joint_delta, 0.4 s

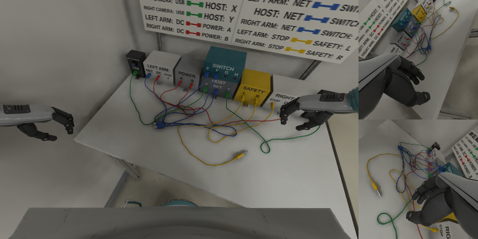R joints 83 95 -86 121 106 -50 -33, 369 -358 174, 0 0 -100, 64 77 0, 28, tips 16 25 124, 24 68 125, 7 69 125. L joints 65 103 -72 127 110 -44 -36, 333 361 172, 0 -1 -100, -65 76 -1, 28, tips 15 -25 124, 24 -68 126, 7 -68 125. Torso joints 352. Base. Head 0 55. Camera 124 1 547, 57 0 -82, 0 -100 0

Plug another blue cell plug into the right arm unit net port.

R490472504530436522592499t500500500i500500500m500500500 L500498498501503498490501t500500500m500500500 B500500500
